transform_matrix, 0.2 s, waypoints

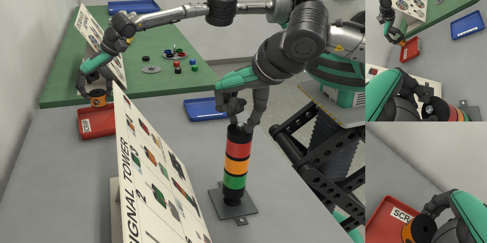R 750 -92 109, -1 -1 -100, 99 11 -1, 43, tips 16 17 124, 24 75 125, 7 75 125, -10 43 56, -22 42 51. L 432 300 216, 0 1 -100, -48 88 1, 11, tips 15 -28 124, 15 -66 125, 7 -43 72, -10 -40 63, -21 -39 57. Base. Camera 614 761 518, -12 -84 -53, -99 15 -1
right matrix: -0.109 0.994 -0.008 0.750 0.994 0.109 -0.009 -0.092 -0.008 -0.009 -1.000 0.109; gripper: 0.043; thumb: 0.016 0.017 0.124; index: 0.024 0.075 0.125; middle: 0.007 0.075 0.125; ring: -0.010 0.043 0.056; little: -0.022 0.042 0.051
left matrix: -0.875 -0.484 -0.005 0.432 -0.484 0.875 0.005 0.300 0.002 0.007 -1.000 0.216; gripper: 0.011; thumb: 0.015 -0.028 0.124; index: 0.015 -0.066 0.125; middle: 0.007 -0.043 0.072; ring: -0.010 -0.040 0.063; little: -0.021 -0.039 0.057
base: 0.000 0.000 0.000

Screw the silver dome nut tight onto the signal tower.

right matrix: -0.109 0.994 -0.008 0.751 0.994 0.109 -0.009 -0.093 -0.008 -0.009 -1.000 0.109; gripper: 0.028; thumb: 0.017 0.032 0.121; index: 0.023 0.068 0.124; middle: 0.006 0.067 0.123
left matrix: -0.631 -0.776 0.005 0.433 -0.776 0.631 0.000 0.300 -0.003 -0.004 -1.000 0.218; index: 0.015 -0.065 0.125; middle: 0.007 -0.043 0.073; ring: -0.010 -0.040 0.065; little: -0.021 -0.039 0.060
